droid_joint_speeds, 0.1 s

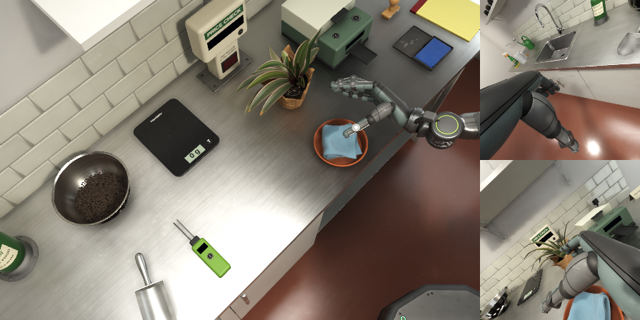R joints -25 38 109 121 33 -4, 478 -597 1059, 97 14 -20, 17 -98 14, 114, tips 18 -13 147, 25 122 149, 4 125 149, -15 125 145, -32 119 124. L joints 36 15 99 11 -97 12, 729 265 1125, 0 0 -100, -100 0 0, 114, tips 18 13 147, 25 -124 148, 5 -124 149, -15 -125 145, -33 -123 122. Torso joints 940. Camera 655 -10 2009, 8 -42 -90, -100 -2 -8

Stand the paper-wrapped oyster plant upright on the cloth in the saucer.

[0.11, -0.18, -0.11, 0.21, 0.55, -0.13, 0.00, 0.000, 0.000, 0.000, 0.000, 0.000, 0.000, 0.000, 0.000, 0.000, 0.000, 0.000, 0.000, 0.000, 0.000, 0.000, 0.00, 0.00, 0.00, 0.00, 0.00, 0.00, 0.00, 0.000, 0.000, 0.000, 0.000, 0.000, 0.000, 0.000, 0.000, 0.000, 0.000, 0.000, 0.000, 0.000, 0.000, 0.000, 0.000]
